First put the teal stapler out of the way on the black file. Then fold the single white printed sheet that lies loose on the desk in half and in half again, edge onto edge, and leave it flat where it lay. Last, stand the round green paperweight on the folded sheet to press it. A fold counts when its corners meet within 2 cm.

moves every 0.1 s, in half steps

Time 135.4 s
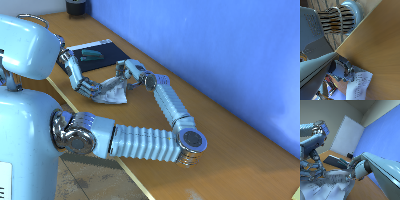C536 R482666518460588526466460585009t517577626i525604627m506601627r489598622l472600606e540655406 L458676509586533538488440579000t515421626i525410628m507409628r489410622l472407606e356666496

R498494496
R498488493
R498486493
R496488495
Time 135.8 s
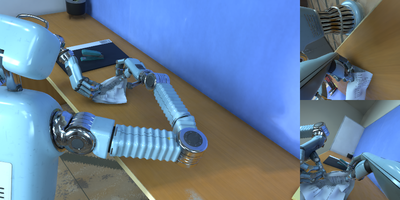C536 R482664517460588526466460585009t517577626i525604627m506601627r489598622l472600606e540654406 L458676509586533538488440579000t515421626i525410628m507409628r489410622l472407606e356666496

R498492496
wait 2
R500500500
Ri500499500
Rt500503499i500498500m500499500
Rt500506498i500496499m500498499
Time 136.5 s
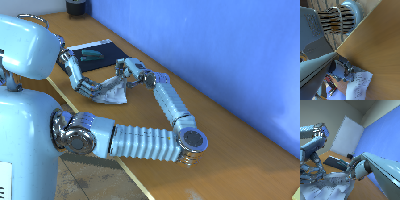C536 R482664517460588526466460585008t517578626i525603627m506601627r489598622l472600606e540654406 L458676509586533538488440579000t515421626i525410628m507409628r489410622l472407606e356666496

Rt500507497i499495499m500497499
hold
Rt500503499r500499500
Rm500499500
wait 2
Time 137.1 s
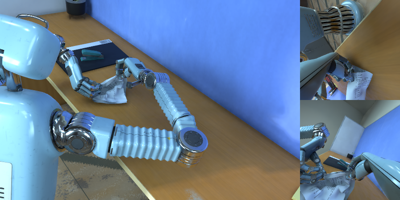C536 R482664517460588526466460585000t516583624i524600626m506598626r489597622l472600606e540654406 L458676509586533538488440579000t515421626i525410628m507409628r489410622l472407606e356666496

L498498499
L498496499t502494498i500500499m499499499r500495501l500496500
Lt502501500i500489500m500490500r500488501l499489501
L500496500t501509500i501482500m500486500r500486500l500484500
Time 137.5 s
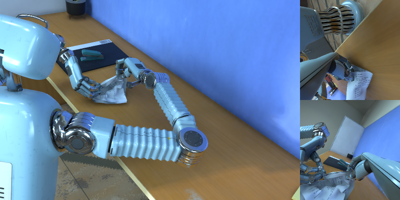C536 R482664517460588526466460585000t516583624i524600626m506598626r489597622l472600606e540654406 L458676509586533538488440579001t516421626i525404628m507403628r489402623l472399607e356666496

L497496500t501511500i500483499m500484499r500488500l500488500
L493494500t501506499i500490499m500490499r500491499l501491499
L478492496t500506501i499497500m500496500
L462488491t500501501r500497500
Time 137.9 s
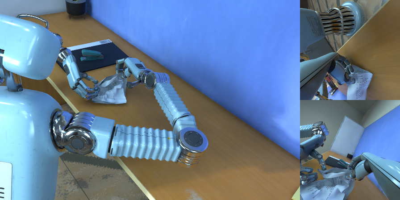C536 R482664517460588526466460585000t516583624i524600626m506598626r489597622l472600606e540654406 L455674509586533538488440579024t517431627i525390627m507390627r488390622l472388606e354665496

L454488491500498500500t499502501
L456490492496496502500t500499500
L466492495488488506500t500497499
L475494497480480513500t500498498
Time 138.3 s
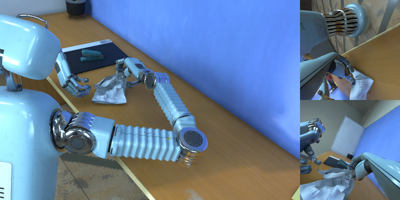C536 R482664517460588526466460585000t516583624i524600626m506598626r489597622l472600606e540654406 L446672507584536541485443581024t516431627i525390628m507391628r488390623l472388606e346665494

L480496497478474516500t500500499
L480496497478472516500
L481496499476474515500
L481496499476474515500
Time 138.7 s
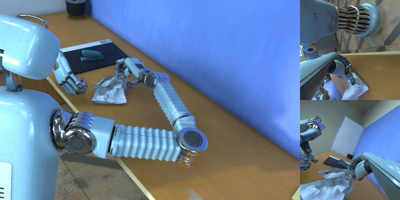C536 R482664517460588526466460585000t516583624i524600626m506598626r489597622l472600606e540654406 L441672508567556549473456586024t516431627i525390628m507391628r488390623l472388606e344662494

L481498499478474513500
L481496499478474513500e486480499
L481496499476474515500
L483496500478474516500
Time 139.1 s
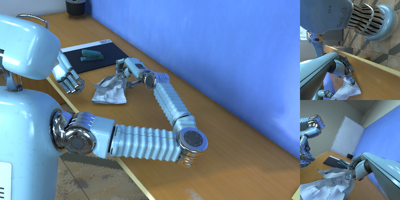C536 R482664517460588526466460585000t516583624i524600626m506598626r489597622l472600606e540654406 L436673507549571550460468586024t516431627i525390628m507391628r488390623l472388606e341658494

L483498500479474515500
L482498501478474513500
L482498501476474515500
L482498501476474515500
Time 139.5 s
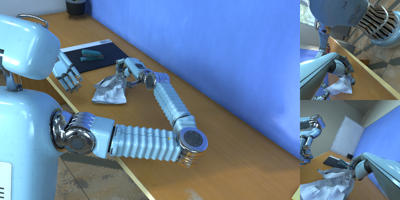C536 R482664517460588526466460585000t516583624i524600626m506598626r489597622l472600606e540654406 L431673507531584545446477581024t516431627i525390628m507391628r488390623l472388606e339655494

L482498501478474513500
L480498503479474515500
L480498503478474516500
L483498502476474515500
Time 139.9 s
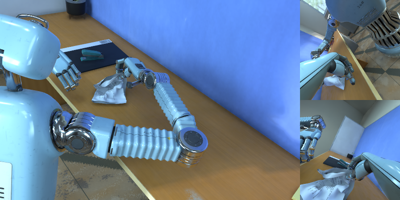C536 R482664517460588526466460585000t516583624i524600626m506598626r489597622l472600606e540654406 L426673508512593534433483572024t516431627i525390628m507391628r488390623l472388606e338652493

L482500504478474513500
L480500503479474515500
L480498503478472516500
L482498504476472515500
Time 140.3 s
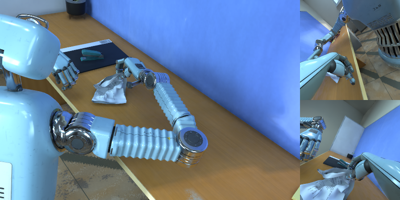C536 R482664517460588526466460585000t516583624i524600626m506598626r489597622l472600606e540654406 L421673508496598518421486559024t516431627i525390628m507391628r488390623l472388606e336650493

L480500503478474513500e490486497
L479502505479474515500e488484496
L479500505478474516500
L479500505476474515500
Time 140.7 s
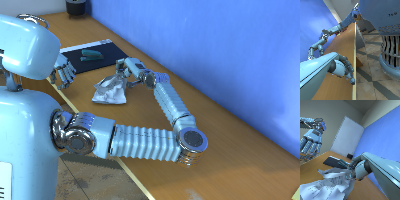C536 R482664517460588526466460585000t516583624i524600626m506598626r489597622l472600606e540654406 L416673508482598499412485545024t516431627i525390628m507391628r488390623l472388606e334647492

L481502506478474513500
L482502504480476513500
L489500502488486509500
hold
